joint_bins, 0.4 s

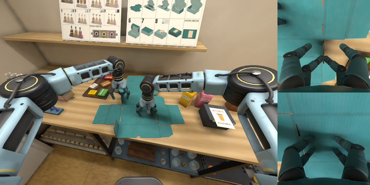R joints 104 19 -114 92 103 -71 -22, 469 -46 17, 0 0 -100, 0 100 0, 52, tips 19 -34 131, 19 34 131, -19 34 131, -19 -34 131. L joints 97 22 -99 70 -83 86 137, 563 112 69, 1 0 -100, 0 100 0, 70, tips 19 48 132, 19 -39 133, -19 -6 131, -19 6 130. Torso joints 571. Base. Head 0 43. Camera 134 0 497, 73 0 -68, 0 -100 0

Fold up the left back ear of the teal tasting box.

128 128 128 128 128 128 128 112 128 128 128 128 128 128 128 128 128 128 129 129 133 152 128 182 127 126 158 160 128 128 128 128 128 128 128 128 128 128 128 128 128 128 128 128 128 128
